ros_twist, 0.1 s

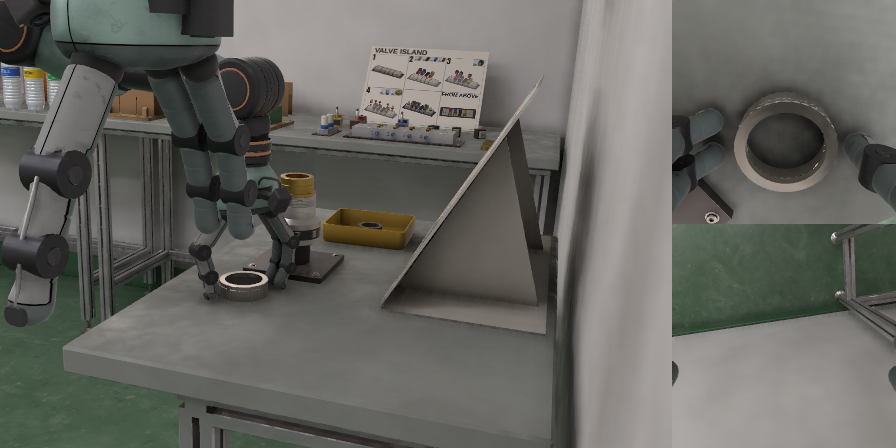R 545 -238 1063, 0 0 -100, 0 100 0, 126, tips 0 -75 146, 12 74 147, -12 74 147. L 346 204 867, 0 0 -100, -50 -86 0, 73, tips 0 45 145, 12 -44 146, -12 -44 147. Base. Camera 761 -515 1170, -37 89 -27, 92 39 4

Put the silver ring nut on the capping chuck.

right_twist: {linear: {x: 0.000, y: 0.000, z: 0.000}, angular: {x: 0.00, y: 0.00, z: 0.00}}
right_gripper: {position: 0.126}
right_thumb: {thumb_x: 0.000, thumb_y: 0.000, thumb_z: 0.000}
right_index: {index_x: 0.000, index_y: 0.000, index_z: 0.000}
right_middle: {middle_x: 0.000, middle_y: 0.000, middle_z: 0.000}
left_twist: {linear: {x: 0.001, y: -0.005, z: 0.003}, angular: {x: 0.00, y: 0.00, z: 0.00}}
left_gripper: {position: 0.070}
left_thumb: {thumb_x: 0.000, thumb_y: -0.032, thumb_z: 0.000}
left_index: {index_x: 0.000, index_y: 0.027, index_z: 0.000}
left_middle: {middle_x: 0.000, middle_y: 0.032, middle_z: 0.000}
cmd_vel: {linear: {x: 0.000, y: 0.000}, angular: {z: 0.00}}
